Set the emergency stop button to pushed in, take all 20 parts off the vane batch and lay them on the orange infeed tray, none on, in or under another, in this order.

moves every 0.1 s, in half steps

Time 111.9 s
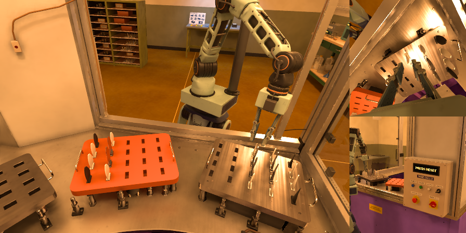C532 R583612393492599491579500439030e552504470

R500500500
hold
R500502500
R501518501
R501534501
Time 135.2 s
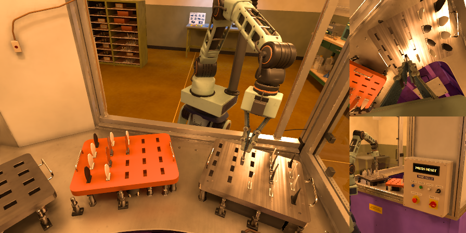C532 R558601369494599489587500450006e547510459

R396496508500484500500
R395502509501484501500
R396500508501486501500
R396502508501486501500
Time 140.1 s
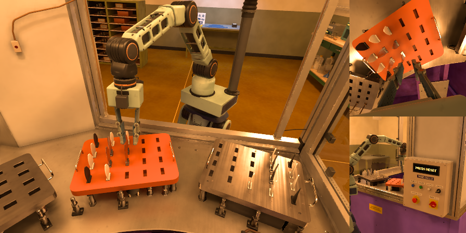C532 R467603375499599488600500493030e508517460

R604498478500518500500
R604506478500518500500
R604508481500518500500
R604506478500518500500
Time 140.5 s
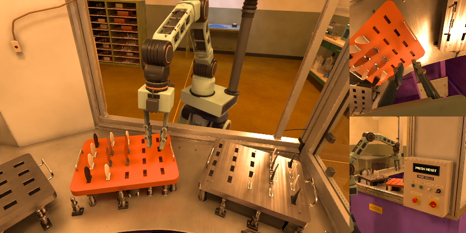C532 R487603371497599488598500481030e519512460

R604506478500518500500
R604506478499518499500
R606506480500518497500
R607506478501518499500
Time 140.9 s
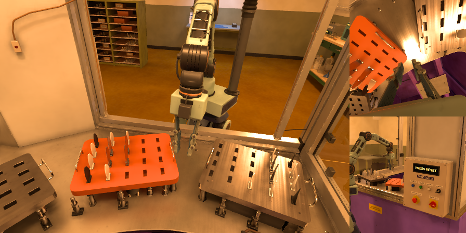C532 R513604366496599489594500466030e529511458

R604508478500518500500
R604506478500518500500
R604506478500518500500
R604508478499516499500
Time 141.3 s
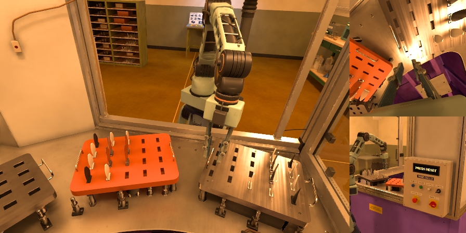C532 R536606361494599490588501453030e539514453

R606508480499518499500
R603508479500518500500
R599512478500516500500
R584520483499514499500
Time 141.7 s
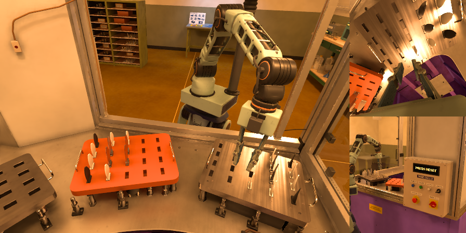C532 R559608357493599491581501442030e549519448

R554522488499508499500
R527522494499504499500
R509514498
R503506500
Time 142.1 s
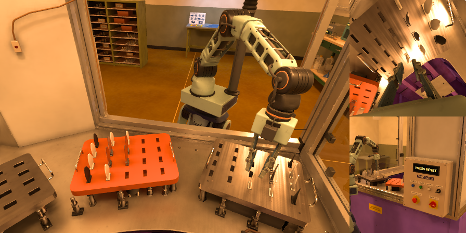C532 R567612355493599491579500438030e553522445

R500500500500500500500
R500500500
hold
R500504500
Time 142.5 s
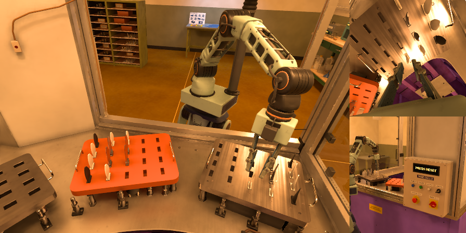C532 R567613355493599491579500438030e554522445

R500520500
R500536500
R499538499
R499528499
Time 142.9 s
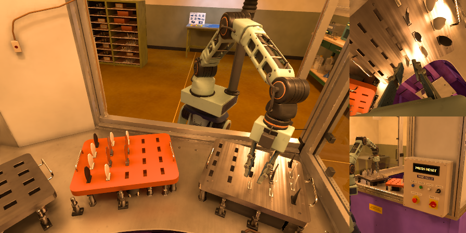C532 R567619355493599491579500438030e554524444

R499516501
hold
hold
R500498500500500500470
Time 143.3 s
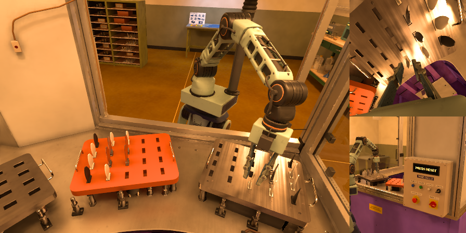C532 R567621355493599491579500438030e554524443

hold
hold
hold
hold
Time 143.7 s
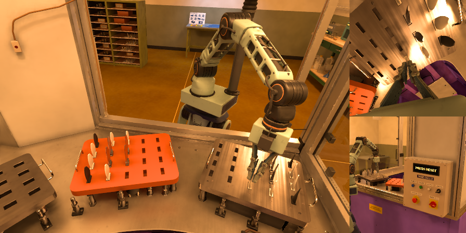C532 R567621355493599491579500438005e554524443

hold
hold
hold
R500478500
